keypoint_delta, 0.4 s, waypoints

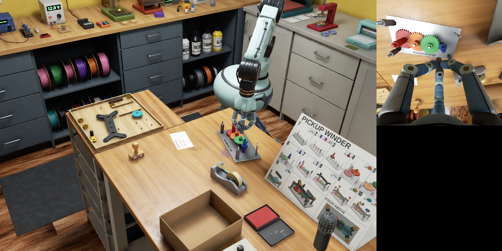R 234 880 1298, -2 100 -2, -10 -2 -99, 10, tips 0 -12 146, 11 6 146, -13 7 146. Base. Camera 1824, 0 56 83, 100 -1 0

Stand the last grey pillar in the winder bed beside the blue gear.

R562519469505499494509500514t500506497i491498496m509495495
